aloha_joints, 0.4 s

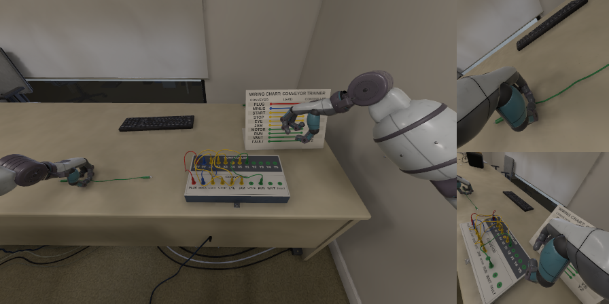R joints 70 52 -29 110 78 -77 9, 699 -236 232, -14 21 -97, 83 56 0, 12, tips 24 35 133, 26 81 135, 9 55 93. L joints 53 80 -46 92 62 -34 27, 671 632 -1, 0 0 -100, -100 -10 0, 0, tips 24 -48 133, 28 -64 135, 9 -54 86. Torso joints 415. Base. Head 0 45. Camera 225 0 629, 71 0 -71, 0 -100 0
[0.922, 1.394, -0.801, 1.609, 1.083, -0.597, 0.472, 0.00, 0.024, -0.048, 0.133, 0.028, -0.064, 0.135, 0.009, -0.054, 0.086, 1.220, 0.913, -0.500, 1.911, 1.368, -1.341, 0.152, 0.10, 0.024, 0.035, 0.133, 0.026, 0.081, 0.135, 0.009, 0.055, 0.093, 0.415, 0.000, 0.000, 0.000, -0.001, 0.787]

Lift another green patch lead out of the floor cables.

[0.930, 1.408, -0.792, 1.634, 1.092, -0.617, 0.470, 0.00, 0.025, -0.053, 0.131, 0.029, -0.059, 0.133, 0.009, -0.054, 0.080, 1.220, 0.914, -0.500, 1.911, 1.368, -1.341, 0.152, 0.11, 0.024, 0.035, 0.133, 0.026, 0.081, 0.135, 0.009, 0.055, 0.093, 0.415, 0.000, 0.000, 0.000, 0.000, 0.787]
